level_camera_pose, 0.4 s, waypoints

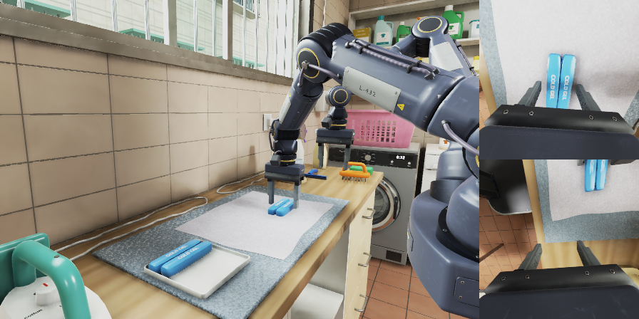R 313 180 947, 0 100 0, -85 0 52, 70. L 137 280 856, 0 100 0, -86 0 52, 70. Base. Camera 305, 0 17 99, 100 -1 0
R578545487500600500415500552070 L534570464500600500414500552070 B500500500

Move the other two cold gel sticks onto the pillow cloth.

L534564463
